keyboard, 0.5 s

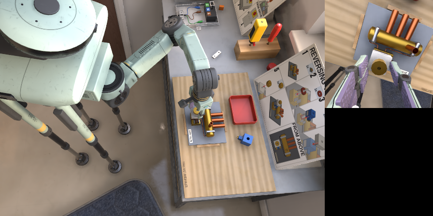R 142 944 405, 3 100 1, 40 0 -91, 43. Base. Camera 1053, 0 92 40, 100 0 0

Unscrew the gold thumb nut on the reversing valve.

> e26
